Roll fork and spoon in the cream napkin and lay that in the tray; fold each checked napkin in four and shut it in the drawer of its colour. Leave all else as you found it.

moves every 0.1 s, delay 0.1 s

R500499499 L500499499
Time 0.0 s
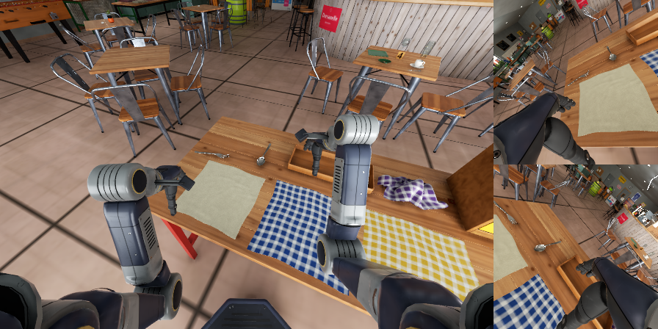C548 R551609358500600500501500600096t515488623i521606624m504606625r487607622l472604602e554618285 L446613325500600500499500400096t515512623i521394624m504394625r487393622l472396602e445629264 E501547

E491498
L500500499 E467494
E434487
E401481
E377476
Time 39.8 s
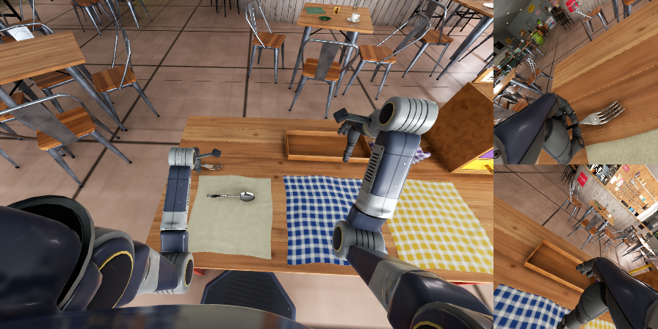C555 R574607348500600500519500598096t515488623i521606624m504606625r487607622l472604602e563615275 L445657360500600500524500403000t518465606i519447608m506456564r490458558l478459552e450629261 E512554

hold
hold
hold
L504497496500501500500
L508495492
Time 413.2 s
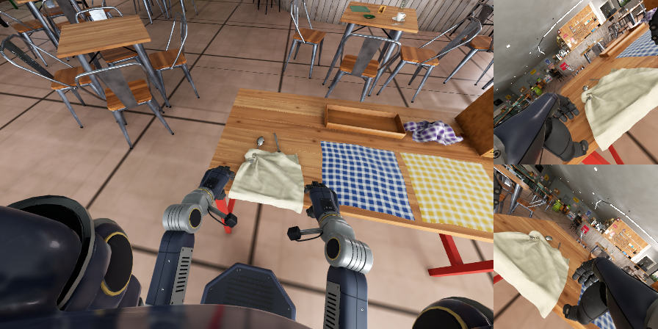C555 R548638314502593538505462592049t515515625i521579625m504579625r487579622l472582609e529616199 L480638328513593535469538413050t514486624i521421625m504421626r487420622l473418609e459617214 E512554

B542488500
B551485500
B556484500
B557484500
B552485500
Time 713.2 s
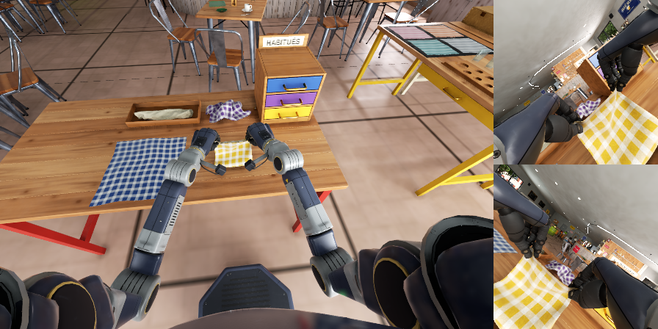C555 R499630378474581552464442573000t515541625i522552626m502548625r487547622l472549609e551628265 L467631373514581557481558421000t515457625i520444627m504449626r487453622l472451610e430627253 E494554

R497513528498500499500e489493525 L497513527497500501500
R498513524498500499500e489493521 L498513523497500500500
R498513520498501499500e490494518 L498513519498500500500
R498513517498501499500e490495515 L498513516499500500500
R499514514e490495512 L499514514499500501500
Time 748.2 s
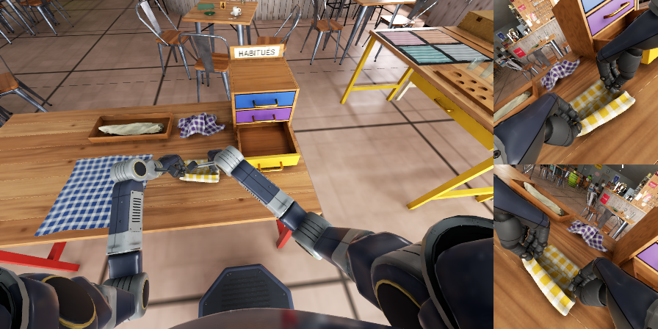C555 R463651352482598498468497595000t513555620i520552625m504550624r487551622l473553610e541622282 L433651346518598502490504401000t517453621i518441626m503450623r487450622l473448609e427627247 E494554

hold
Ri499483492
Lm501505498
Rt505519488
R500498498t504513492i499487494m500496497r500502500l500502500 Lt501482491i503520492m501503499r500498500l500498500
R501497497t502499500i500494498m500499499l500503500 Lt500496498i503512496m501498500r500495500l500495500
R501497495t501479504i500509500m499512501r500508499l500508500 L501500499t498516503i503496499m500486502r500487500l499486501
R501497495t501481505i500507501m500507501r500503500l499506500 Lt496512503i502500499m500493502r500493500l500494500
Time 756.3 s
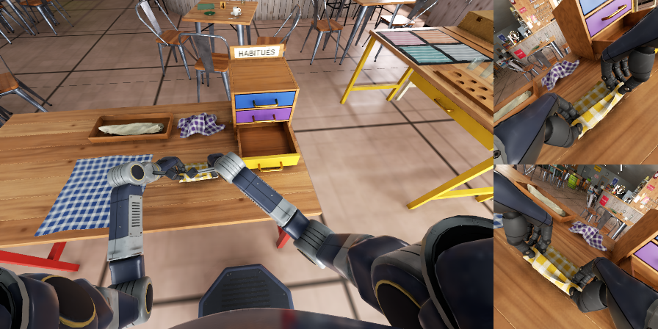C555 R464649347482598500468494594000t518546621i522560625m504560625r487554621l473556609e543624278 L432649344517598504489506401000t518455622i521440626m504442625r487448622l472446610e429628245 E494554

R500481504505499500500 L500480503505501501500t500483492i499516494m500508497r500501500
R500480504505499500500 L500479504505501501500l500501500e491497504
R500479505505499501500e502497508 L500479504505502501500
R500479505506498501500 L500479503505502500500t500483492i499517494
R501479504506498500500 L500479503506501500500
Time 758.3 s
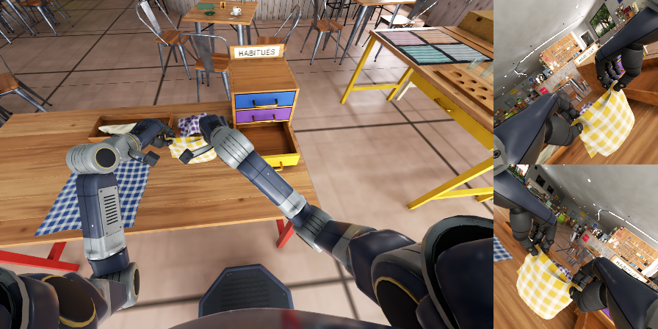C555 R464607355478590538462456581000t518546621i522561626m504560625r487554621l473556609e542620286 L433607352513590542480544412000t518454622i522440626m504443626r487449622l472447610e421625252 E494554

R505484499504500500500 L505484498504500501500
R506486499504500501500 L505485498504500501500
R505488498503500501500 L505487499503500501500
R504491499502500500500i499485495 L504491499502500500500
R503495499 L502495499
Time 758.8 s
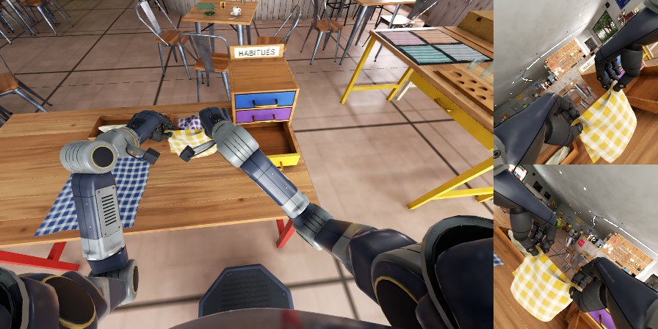C555 R466599355478587544462450578000t518546621i522561626m504560625r487554621l473556609e542619287 L435599352512587548479549415000t518454622i522440626m504443626r487449622l472447610e420624254 E494554

hold
Rm500493497
hold
hold
Rt500515493
hold
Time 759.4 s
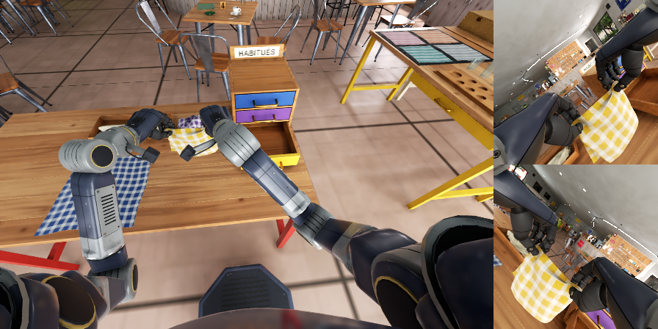C555 R467599355478587545462450578000t518546621i522560626m503560625r487554621l473556609e542619287 L436598352512587548480550416000t518454622i522440626m504443626r487449622l472447610e420624254 E494554

R502498500 L502499500
R506496502l500499500 L507496502
R512493504 L512493503
R516491505 L515491505e493494511
R518490506 L518490506e492493513
R519490507 L519490507
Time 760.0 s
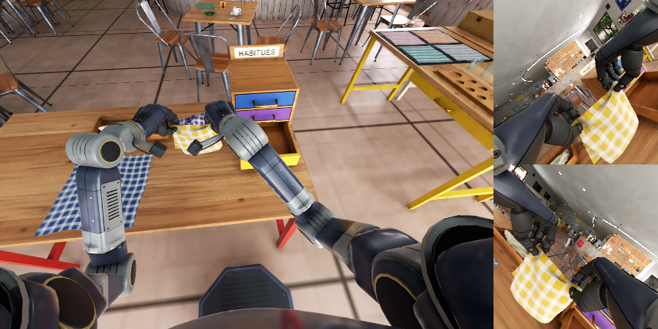C555 R473595358478587545462450578000t518546621i522560626m503560625r487554621l473556609e544619288 L442595355512587548480550416000t518454622i522440626m504443626r487449622l472447610e417622259 E494554

R521491508e510497505 L521492508
R522493508 L521493508
R522495508 L521495508
R522497508 L523497507
R524499508 L525498507
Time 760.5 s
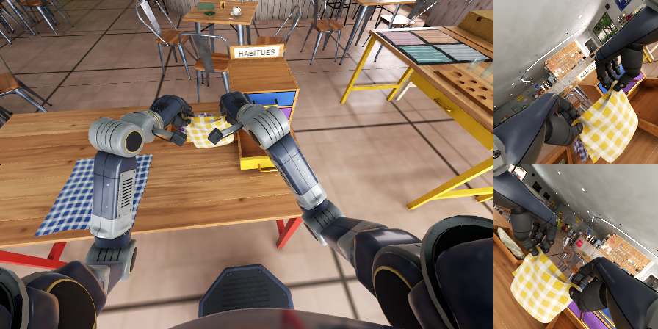C555 R484592363478587545462450578000t518546621i522560626m503560625r487554621l473555609e549618289 L453592360512587548480550416000t518454622i522440626m504443626r487449622l472447610e418619267 E494554

R527500508 L527499508
R529499508 L528499508
R530499509 L530499508
R531499509 L531499508
R532500509 L531499508
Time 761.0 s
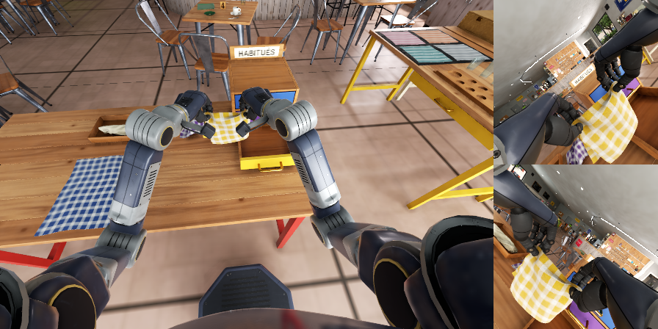C555 R499592369478587545462450578000t518546621i522560626m503560625r487554621l473555609e555619286 L468592365512587548480550416000t518454622i522440626m504443626r487449622l472447610e422616275 E494554

R531500509 L531500508
R530500509 L530500509
R529499510 L529500509
R527499510 L528499510e509490516
R525498510 L525499510
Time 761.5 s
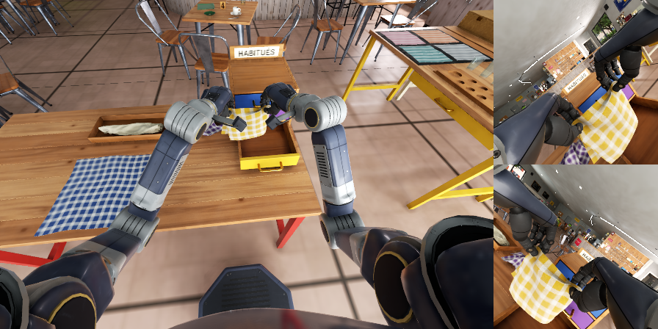C555 R515593374478587545462450578000t518546621i522560626m503560625r487554621l473555609e560619285 L485592371512587548479550416000t518454622i522440626m504443626r487449622l472447610e428611284 E494554

R522499510 L521498509
R519500509 L519499508
R517501509 L517501509501500500500
R516503510501500500500 L515503510
R515506511e508499500 L514506511
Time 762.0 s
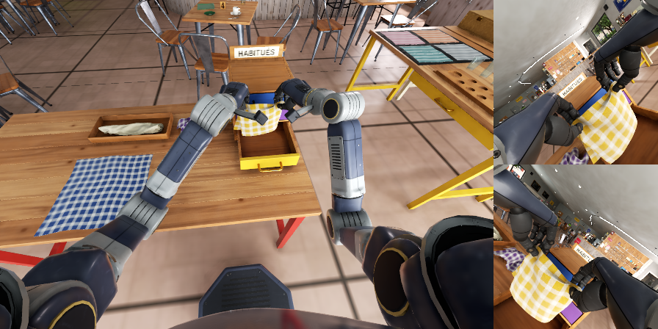C555 R526593380478586545462450577000t518546621i522560626m503560625r487554621l473555609e563618286 L495593377512587549479550416000t518454622i522440626m504443626r487449622l472447610e433608289 E494554

R513508511501500501500 L513507511502500500500
R512509511502500501500 L511509511
R510510510 L509510510502500499500
R507510508502501500500 L506510508502500499500
R504510507 L504511506
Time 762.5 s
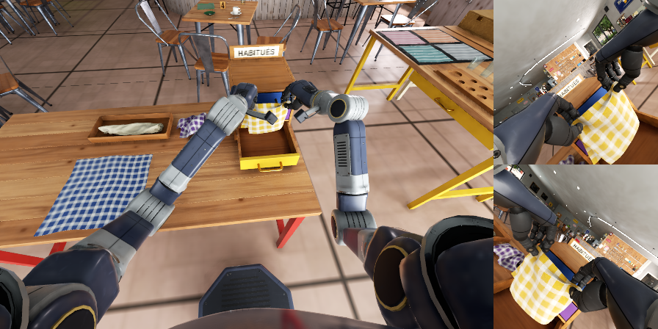C555 R532599387477585547462448576000t518546621i522560626m503560625r487554621l473555609e565618285 L501598383512585551480552417000t518454622i522440626m504443626r487449622l472447610e437607290 E494554

R501510506 L500511506501500499500
R499510505501500501500 L498511505502500499500
R498511504 L498511504
R499512503502500500500 L498512504501500500500
R499513503 L498512503501500500500
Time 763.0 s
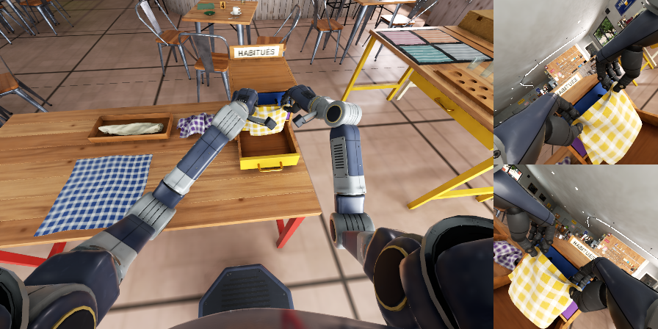C555 R532605390476584549463446575000t518546621i522560626m503560625r487554621l473555609e564619283 L501605386513584552480554418000t518454622i522440626m504443625r487449622l472447610e437609288 E494554

R499512503501500501500 L498512503
R499511502501500501500 L499511503502500500500
R499509502 L499510502
R499508501 L499508501
R499505500501500500500 L499505501
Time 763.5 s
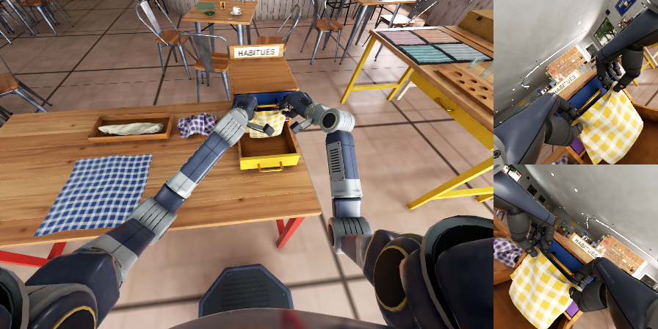C555 R532611392475583550463445575000t518546621i522560626m503560625r487554621l473555609e563621281 L501611388513583554480555419000t518454622i522440626m504443625r487449622l472447610e437611286 E494554

R499502500
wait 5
R499499498
hold
hold
R500500499 L500501499
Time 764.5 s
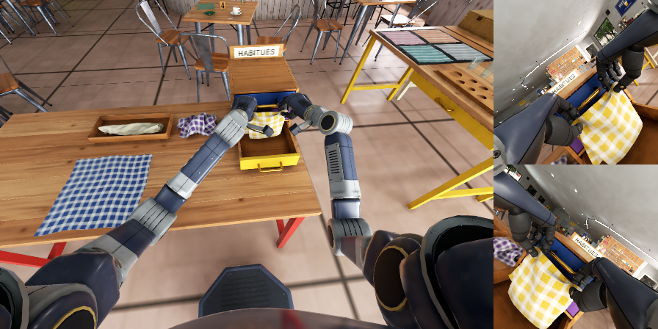C555 R531612392475583550463444574000t518546621i522560626m503560625r487554621l473555609e563621280 L501612389513583554480556419000t518454622i522440626m504443625r487449622l472447610e437611286 E494554

R501502499 L502503499
R503505499 L503505499
R503506500 L503506499
R502506500 L503506499
R501506499 L502506498
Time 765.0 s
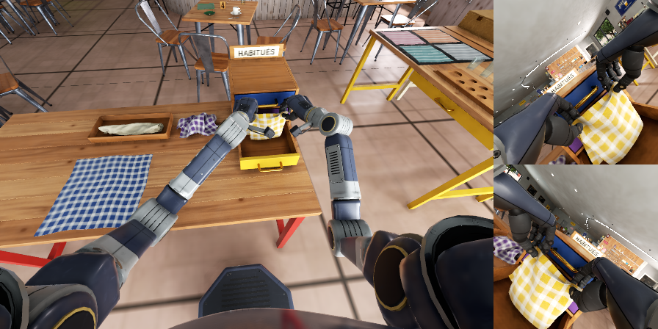C555 R533614392475583550463444574000t518546621i522560626m503560625r487554621l473555609e563621279 L502614389513583554480556419000t518454622i522440626m504443625r487449622l472447610e438612286 E494554

R501507497 L500507497e498501498
R500507495 L499507496e497501498
R500507494 L499507495
R500506493 L500507493
R500507492 L500507492
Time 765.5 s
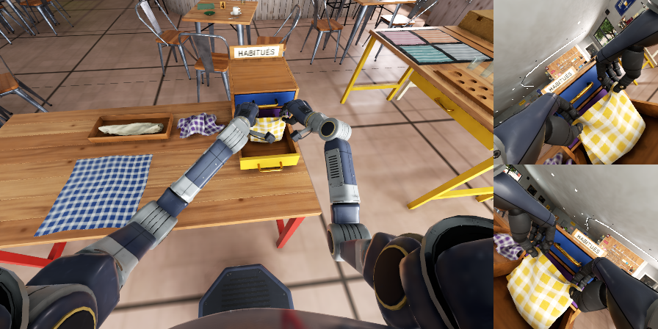C555 R533619391475583550463444574000t518546621i522560626m503560625r487554621l473555609e562623276 L502618387513583554480556419000t518454622i522440626m504443625r487449622l472447610e438613284 E494554

R500507492 L500507492
R500508492 L500507492
R500508492499500500500 L500508491
R501508491 L500508491
R501508491499500499500 L500508491499500500500
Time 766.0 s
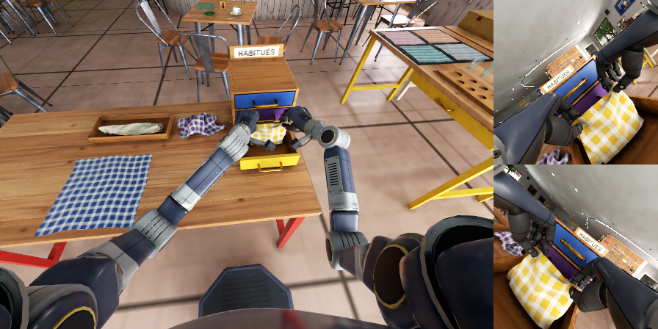C555 R534623387475583550463444575000t518546621i522560626m503560625r487554621l473555609e561625271 L503623383513583554480556419000t518454622i522440626m504443625r487449622l472447610e438617279 E494554

R500507491499500499500 L501508491498500500500
R500508490498500499500 L500507491
R500508491 L500508491499500500500
R500507492 L500507492499500500500
R500507492499500499500 L500507492498500500500
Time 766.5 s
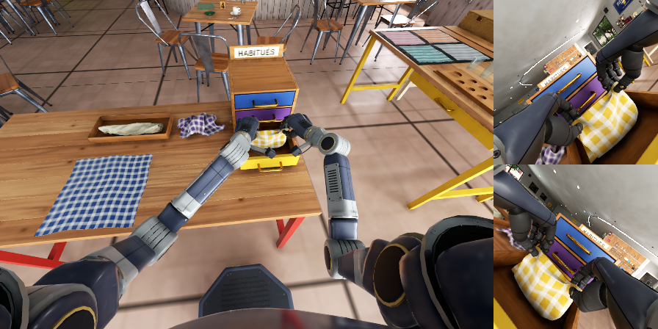C555 R534628383476585548463447576000t518546621i522560626m503560625r487554621l473555609e559627267 L503628379513584552480554418000t518454622i522440626m504443625r487449622l472447610e438619276 E494554

R501507491 L500508491
R501508491498500499500 L500508491499500501500
R501508492 L500508492499500501500
R500507493 L501507493
R500506493499500500500 L501506493499500500500
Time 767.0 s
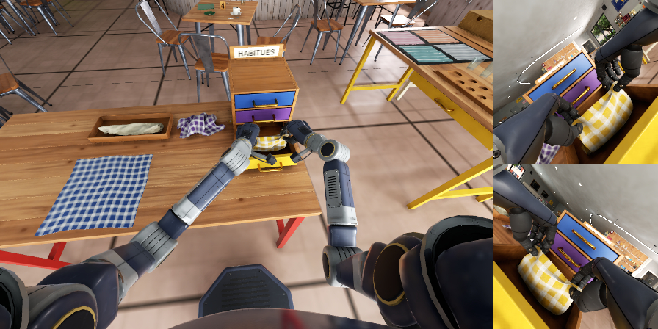C555 R535633378477586546462449577000t518546621i522560626m503560625r487554621l473555609e558628263 L504632375512586550479551417000t518454622i522440626m504443625r487449622l472447610e438621273 E494554

R500504494 L500505493
R500504495499500499500 L500504495499500500500
L500502497
R499500498
hold
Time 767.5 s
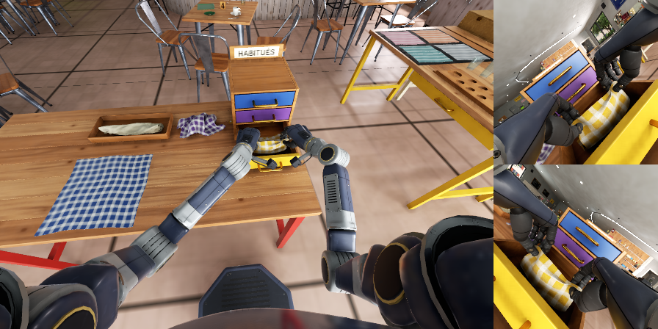C555 R535635376478587545462450578000t518546621i522560626m503560625r487554621l473555609e557628261 L504635373512587549479550416000t518454622i522440626m504443625r487449622l472447610e438622271 E494554

hold
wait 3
R500500498498499499500 L499500497498501501500
R499502496496499498500 L499502495496501501500
R499503494495499498500 L499503495494501501500
R498503493495499497500 L498503494493501502500
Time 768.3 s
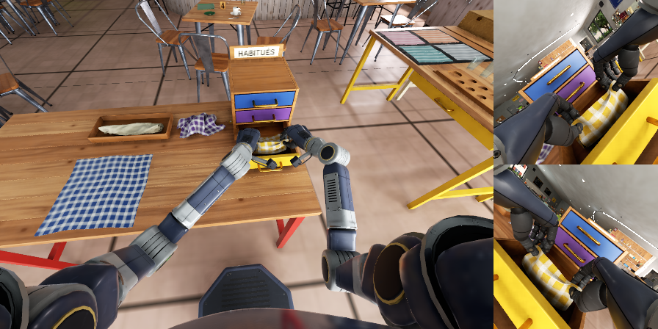C555 R535636375479589541460454579000t518546621i522560626m503560625r487554621l473555609e557628262 L504636372512589545478546414000t518454622i522440626m504443625r487449622l472447610e438621272 E494554

R498503493494498497500 L498503493494501502500
R498503493494498497500 L499503493494501502500
R499502495495499497500 L500503494494502502500
R499501496496500498500 L500502495496502501500
R499501497 L499501497498500500500
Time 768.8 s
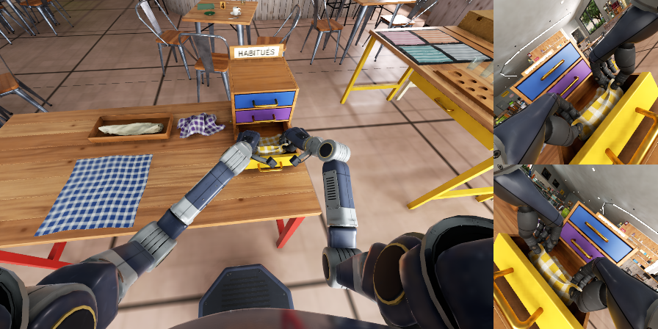C555 R534638372483593531456464582000t518546621i522560626m503560625r487554621l473555609e558628264 L504638368510594534474535410000t518454622i522440626m504443625r487449622l472447610e437620274 E494554

R499500498 L499500498499500500500
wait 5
L499499499
hold
hold
R499499500t500515493 L500499501
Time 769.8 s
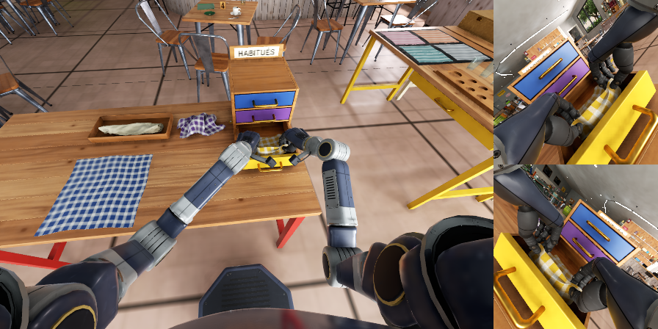C555 R534638372483594530456465583000t518546621i522560626m503560625r487554621l473555609e558628264 L503638368509594533474534410000t518454622i522440626m504443625r487449622l472447610e437620274 E494554

R498498502t499508497i499489496m501495499r500502500l499502501 L500499502t499489495i498513495m500505497r500497500l500498500
R497498503500499499500t498495501i499497498m501500499r500506500l499507501 L501498503t498504500i499504498m500499499r500492500l499492500
R497498504t497487503i499502499m500503500r500508500l500507500 L501497504t497511502i499500499m500498500r500492500l500495500
R497497504500500500500t497480503i500508500m500508500r500511500l500510500 L501497504t497520502i500491499m500490500r500486500l500488500
R497497503t498486503i500506501m500505501r500505500l500505500 L500497504t498513502i500494500m500495500r500494500l501494500
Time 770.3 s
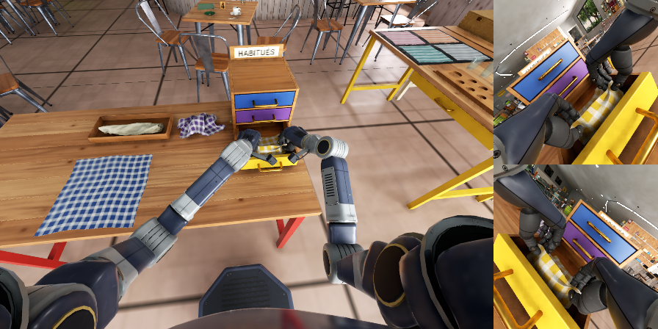C555 R533637374484594530455466583013t515534624i521562625m504563625r487562621l472563609e559627266 L504637370509594533474534410010t515465624i521440625m504440625r487440622l472439610e438619276 E494554

R498497502t499487501i500510501m500509501r500510500l500510500 L500497503t499513501i500490500m500490500r500490500l499488500
R498496501t500497500i500503500m500502500r500503500l500504500 L500497501t500503500i500497500m500497500r500496500l500495500
R499496499t500495500i500506500m500506500r500506500l500507500 L500496498t500506500i500493500m500493500r500492500l500492500
R501495496t501499500i500501500m500501500r500501500l500502500 L500495496t501502500i500498500m500498500r500497500l501497499
R502494494t500497500i500503500m500504500r500504500l500504500 L499494494t500504500i500496500m500496500r500496500l501496499
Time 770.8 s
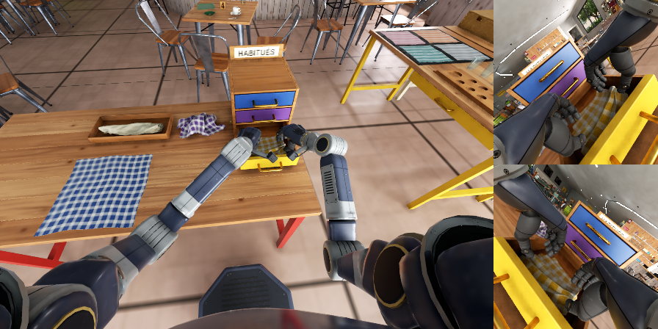C555 R533636374484594530456466583033t515523625i521571626m504571626r487571622l472573610e559627267 L504636371510594533474534410032t515477624i521429625m504429625r487429622l472427610e438618277 E494554

R502493493t500498500i500502500 L498493493t500503500i500497500m500497500r500497500l500497500
R502492493t500497500r500503500l500503500 L498492493
R502492493i500502500m500501500 L498492493t500502500l500498500e496499501
R502491494m500501500 L498491494
R502488495r500501500 L498488495i500499500m500499500r500499500
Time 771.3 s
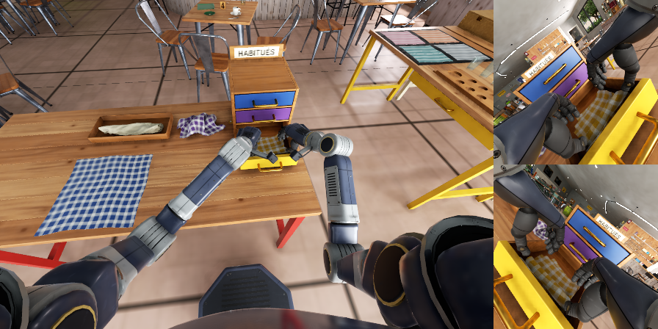C555 R534632371484594530456466583038t515520625i521573626m504573626r487574622l472576610e559627266 L504632368509594533474534410038t515480624i521427625m504427625r487426622l472424609e437618277 E494554

R502486496 L498486496
R502484497t500499500i500501500m500501500l500501500 L498484496t500501500l500499500
R502483497 L498483496
R502482497r500501500 L498482496m500499500
R502483497 L497483496
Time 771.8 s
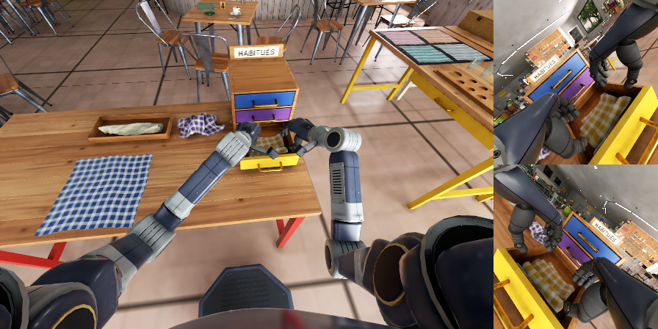C555 R535624370484594530456466583040t515519625i521575626m504574626r487575622l472577610e561626269 L503623366510594533474534410040t515480624i521426625m504426625r487425622l472423609e436617279 E494554

R502484497t500499500i500501500m500501500l500501500 L497485496t500501500i500499500r500499500l500499500
R501488497 L498488497
R501491497 L499491498
R500494498
L499498499
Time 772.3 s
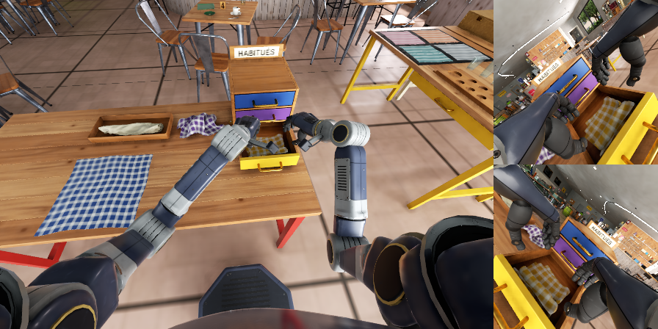C555 R536618369484594530456466583042t515519625i521575626m504575626r487575622l472578610e562625272 L502618365509594533474534410041t514481624i521425625m504425625r487424622l472422609e436616280 E494554

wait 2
L500499499
hold
B499504500
B498511500
B497519500
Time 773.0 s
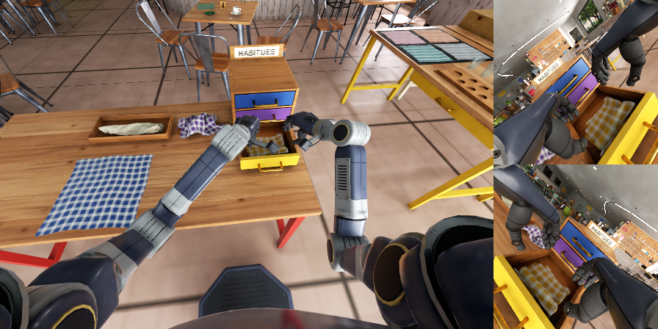C555 R536618369483594530456466583042t515519625i521575626m504575626r487575622l472578610e560625271 L502618365509594533474534410041t514481624i521425625m504425625r487424622l472422609e435616280 E494554

B495526500
B494533500
B493540500
B492547500
B490552500
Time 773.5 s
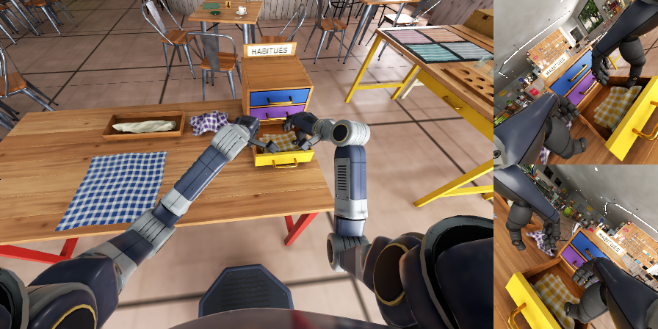C555 R536618369483594530455466583042t515519625i521575626m504575626r487575622l472578610e561625271 L502618365509594533474534410041t514481624i521425625m504425625r487424622l472422609e435616280 E494554

B489557500
B489561500
B488565500
B488567500
B487569500
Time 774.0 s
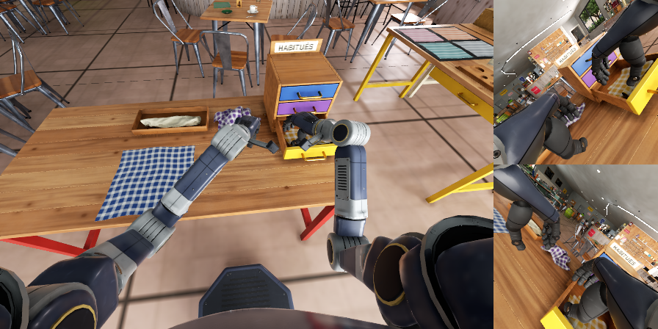C555 R536618369484594530456466583042t515519625i521575626m504575626r487575622l472578610e562625272 L502618365509594533474534410041t514481624i521425625m504425625r487424622l472422609e436616280 E494554

B487570500
B487570500
B488569500
B488567500
B488565500
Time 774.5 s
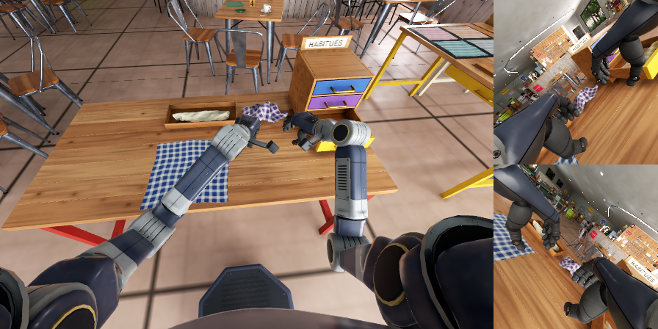C555 R536618369484594530456466583042t515519625i521575626m504575626r487575622l473578610e562625272 L502618365510594533474534410041t514481624i521425625m504425625r487424622l472422609e437616281 E494554

B489561500
B490557500
B490552500
B491547500
B493541500
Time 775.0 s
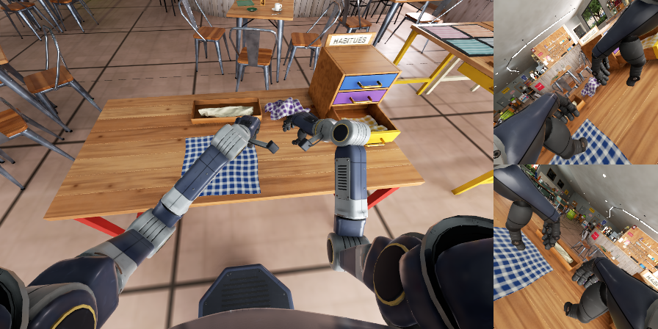C555 R536618369484594530455466583042t515519625i521575626m504575626r487575622l473578610e562625272 L502618365510594533474534410041t514481624i521425625m504425625r487424622l472422609e437616281 E494554

B494534500
B495527500
B496519500
B498512500
hold
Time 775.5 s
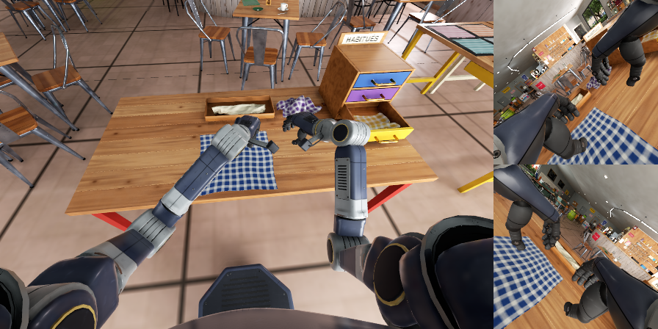C555 R537618369484594530455466583042t515519625i521575626m504575626r487575622l473578610e563625272 L502618365510594533474534410041t514481624i521425625m504425625r487424622l472422609e437616281 E494554

hold
R501501499 L500500499 B500500500
R499503494500501500500 L494503494500499500500
R496506489r500501500 L485507488t501501500m500499500r500499500
R494510486501502500500 L478511485501498500500
